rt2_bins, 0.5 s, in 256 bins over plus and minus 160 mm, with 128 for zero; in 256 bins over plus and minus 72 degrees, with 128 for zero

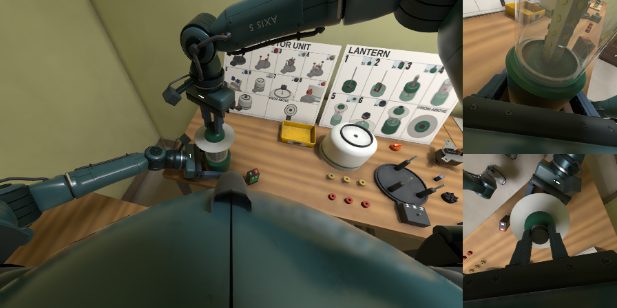R 434 48 209, 0 0 -100, 62 78 0, 28. L 436 43 24, 17 -91 -38, -98 -18 0, 90. Base. Head 0 55. Camera 102 0 551, 57 0 -82, 0 -100 0

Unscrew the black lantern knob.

0 128 128 127 128 128 217 255 128 128 128 128 128 128 69 128 128 128 128 128
